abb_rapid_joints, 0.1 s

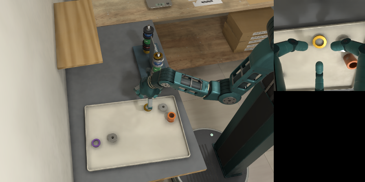R joints 19 6 101 -14 -69 -160, 450 -153 68, 0 -1 -100, -79 62 0, 53, tips 0 -35 140, 30 17 140, -30 17 140. Torso joints 835. Base. Camera 645 484 1124, -12 -55 -83, -98 19 2
MoveAbsJ [18.8,6.3,101.0,-13.7,-69.5,-160.5], vmax, fine, tool0;
g_MoveTo 52.8;
Set_thumb [0.0,-34.8,140.2];
Set_index [30.0,17.3,140.3];
Set_middle [-30.0,17.3,140.1];
Set_torso [835.1];
Set_base [0.0,0.0,0.0];

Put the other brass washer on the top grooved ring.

MoveAbsJ [18.1,5.5,100.2,-13.5,-67.6,-160.1], vmax, fine, tool0;
g_MoveTo 53.1;
Set_thumb [0.0,-34.3,140.1];
Set_index [29.9,17.4,140.4];
Set_middle [-30.2,17.6,140.2];
